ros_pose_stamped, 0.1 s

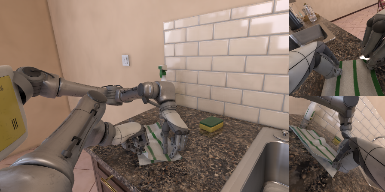R 556 39 954, 32 22 -92, 76 52 39, 0, tips 17 42 134, 18 54 134, 7 49 68, -11 46 60. L 650 52 927, -27 -21 -94, -60 80 0, 5, tips 16 -35 134, 17 -65 136, 7 -47 80, -11 -44 71. Camera 596 -445 1284, -3 96 -28, 100 1 -7
right_pose: {position: {x: 0.5557, y: 0.0393, z: 0.9538}, orientation: {x: 0.458, y: 0.866, z: 0.178, w: 0.093}}
right_gripper: {position: 0.0000}
right_thumb: {thumb_x: 0.0172, thumb_y: 0.0420, thumb_z: 0.1339}
right_index: {index_x: 0.0183, index_y: 0.0540, index_z: 0.1345}
right_middle: {middle_x: 0.0069, middle_y: 0.0489, middle_z: 0.0677}
right_ring: {ring_x: -0.0109, ring_y: 0.0463, ring_z: 0.0605}
left_pose: {position: {x: 0.6501, y: 0.0522, z: 0.9268}, orientation: {x: 0.313, y: -0.934, z: 0.057, w: 0.163}}
left_gripper: {position: 0.0047}
left_thumb: {thumb_x: 0.0160, thumb_y: -0.0353, thumb_z: 0.1342}
left_index: {index_x: 0.0167, index_y: -0.0653, index_z: 0.1356}
left_middle: {middle_x: 0.0067, middle_y: -0.0471, middle_z: 0.0800}
left_ring: {ring_x: -0.0111, ring_y: -0.0436, ring_z: 0.0711}

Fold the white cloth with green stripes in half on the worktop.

right_pose: {position: {x: 0.5549, y: 0.0415, z: 0.9531}, orientation: {x: 0.498, y: 0.841, z: 0.182, w: 0.111}}
right_thumb: {thumb_x: 0.0202, thumb_y: 0.0690, thumb_z: 0.1218}
right_index: {index_x: 0.0233, index_y: 0.0291, index_z: 0.1214}
right_middle: {middle_x: 0.0069, middle_y: 0.0487, middle_z: 0.0679}
right_ring: {ring_x: -0.0109, ring_y: 0.0463, ring_z: 0.0606}
left_pose: {position: {x: 0.6500, y: 0.0525, z: 0.9230}, orientation: {x: 0.313, y: -0.934, z: 0.056, w: 0.164}}
left_gripper: {position: 0.0061}
left_thumb: {thumb_x: 0.0161, thumb_y: -0.0353, thumb_z: 0.1349}
left_index: {index_x: 0.0163, index_y: -0.0678, index_z: 0.1357}
left_middle: {middle_x: 0.0066, middle_y: -0.0466, middle_z: 0.0795}
left_ring: {ring_x: -0.0111, ring_y: -0.0430, ring_z: 0.0708}
